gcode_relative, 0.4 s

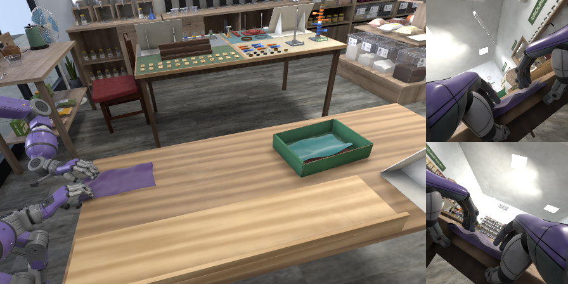R 460 -43 -5, 70 35 -63, 60 20 78, 42, tips 15 17 124, 21 76 125, 4 73 125, -13 77 122. L 460 50 -6, 70 -35 -63, -60 19 -78, 42, tips 15 -17 125, 21 -76 125, 4 -73 124, -13 -77 122. Base. Camera 815 -797 658, 14 81 -57, 97 -22 -7

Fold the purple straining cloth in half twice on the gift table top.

T1 G91 G1 X1.1 Y-0.8 Z6.0 A0.7 B-1.7 C0.0 S36.7
T1 M100 (thumb) 0.9 6.2 -0.5
T1 M100 (index) 0.0 -2.6 -0.5
T1 M100 (middle) 0.0 -0.2 0.1
T1 M100 (ring) 0.0 -6.2 0.0
T2 G91 G1 X1.3 Y0.5 Z5.6 A-0.6 B-1.7 C0.3 S34.9
T2 M100 (thumb) 1.1 -7.3 -0.9
T2 M100 (index) 0.0 3.1 0.0
T2 M100 (middle) -0.3 0.5 0.1
T2 M100 (ring) 0.0 6.2 0.0
